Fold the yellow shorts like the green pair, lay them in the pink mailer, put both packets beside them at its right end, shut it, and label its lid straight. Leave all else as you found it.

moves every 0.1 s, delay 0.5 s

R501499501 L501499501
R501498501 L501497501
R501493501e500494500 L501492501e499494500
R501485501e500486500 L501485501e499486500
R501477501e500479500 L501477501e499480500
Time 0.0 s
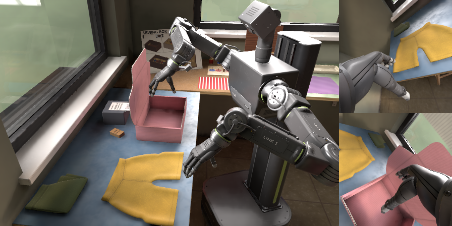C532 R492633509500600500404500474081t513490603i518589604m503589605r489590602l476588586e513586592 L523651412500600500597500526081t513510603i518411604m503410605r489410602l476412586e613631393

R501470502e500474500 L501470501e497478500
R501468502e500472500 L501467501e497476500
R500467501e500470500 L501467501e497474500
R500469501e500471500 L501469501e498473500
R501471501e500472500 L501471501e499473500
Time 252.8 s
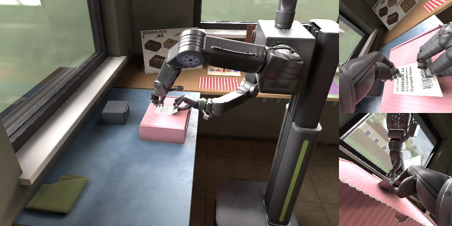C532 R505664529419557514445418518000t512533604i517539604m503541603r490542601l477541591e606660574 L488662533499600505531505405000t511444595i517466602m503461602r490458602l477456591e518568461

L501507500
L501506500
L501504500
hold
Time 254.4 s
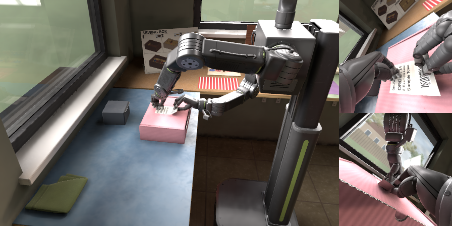C532 R505664530419557514445418518000t512532604i517539604m503541603r489542601l477541592e606660574 L488666533499600505531505405000t510444595i517466602m503461602r490459602l477456591e518571461

Li499511494
L501503499
hold
Ri499490495
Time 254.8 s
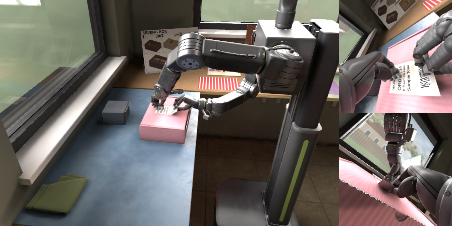C532 R505664530419557514445418518000t512532604i517539604m503541603r489542601l477541592e606660574 L488666534499600505531505405000t510444595i517466602m503461602r490459602l477456591e518571462

L501502499
hold
Ri500491496
hold
Li499511493
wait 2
R501498500t502509497i501496498m501498498
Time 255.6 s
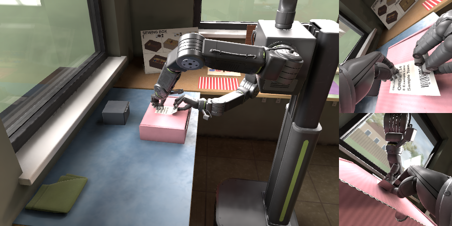C532 R505664530419557514445418518000t512532604i516539604m503541603r489542601l477541592e606660574 L488666533499600505531505405000t510444595i517466602m503461602r490459602l477456591e518571462

R500496501t499500500i501500500m500499500 Li499511494m501503499
R499495501t500499500i500501500m500501500r500501500l500501500
R499495501t500499500i499502500m499502500r500502500l500502500 L501503499
R499496501t500499499i499503500m500503500r500503500 L501503500
R500496501t500498499i499503500m500503500r500504500l500504500
R502497500t500493499i500511500m500509501r500508501l499510500 L501502500
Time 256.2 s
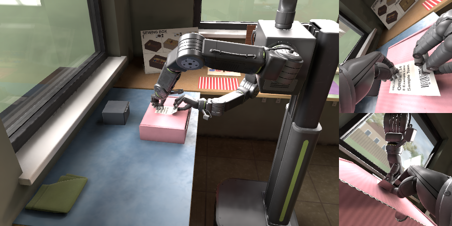C532 R505664530419557514445418518000t512532604i516539604m503541603r489542601l477541592e606660574 L488666533499600505531505405000t510444595i517467602m503461602r490459602l477456591e518571462

R506497500t500494500i501511501m500509502r500508501
R510498499t500495500r500506501l499509500
R515497497i502504501m500503501r500503500l500505500
R518497496
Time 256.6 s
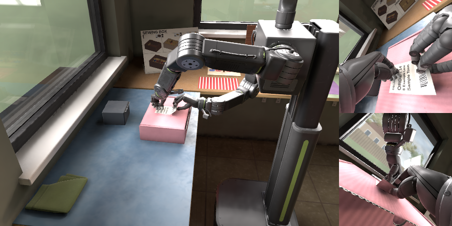C532 R504663530419557514445418518000t512529605i516541604m503543603r489544601l477543592e606660574 L488666533499600505531505405000t511444595i517466602m503461602r490459602l477456591e518571461

R520497495t500501499m500501500r500501500
R519497495t500502499
R518497496t500503499
hold
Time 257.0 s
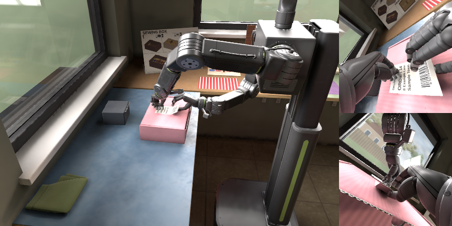C532 R505662530419557514445418518018t513521605i516552605m503552605r489552602l476553592e606660574 L488666533499600505531505405000t511444595i517466602m503462602r490459602l477456591e518571462

R508498498t500504499
hold
Rt500504500
Rt500504500
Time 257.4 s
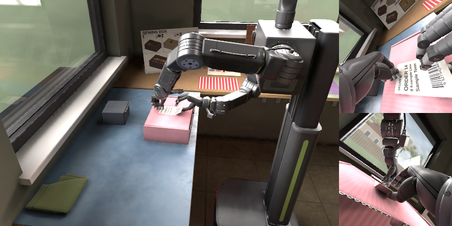C532 R510662529419557514445418518020t513520604i518553605m503553605r489554602l477556592e610660575 L488666533499600505531505405000t511444595i517467602m503462602r490459602l477456591e518571462

hold
Rt500503499 L501499500
hold
L502499500
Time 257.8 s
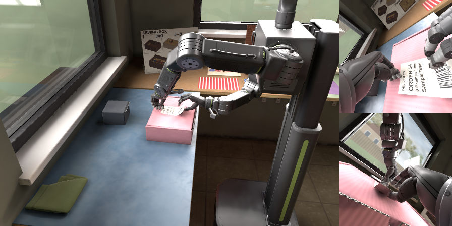C532 R513661528419557514446418519019t513521604i518553605m503553605r489554602l477556592e612660575 L488666533499600505531505405000t511444595i517467602m503462602r490459602l477456591e518571462

R502499500 L504497500500500501500
L508494499
L514493498
Rt500500501 L520494496
